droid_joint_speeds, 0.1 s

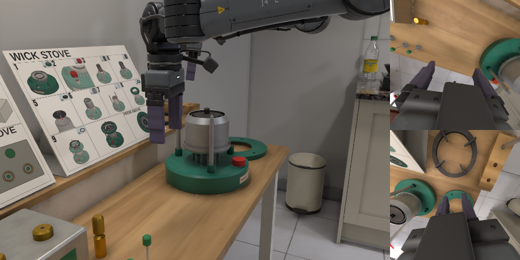R joints 2 -4 1 95 -31 -91 1, 458 -170 260, 11 7 -99, 49 -87 -1, 32. L joints -27 -7 22 114 -50 -85 41, 242 290 212, 0 0 -100, 24 -97 0, 94. Torso joints 745. Base. Camera -135 834 400, 48 -83 -27, -87 -50 0

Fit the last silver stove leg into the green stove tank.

[0.46, 0.18, 0.15, -0.53, 0.30, 0.11, 0.18, 0.66, 0.00, 0.00, 0.00, 0.00, 0.00, 0.00, 0.00, 0.00, 0.000, 0.000, 0.000, 0.00]
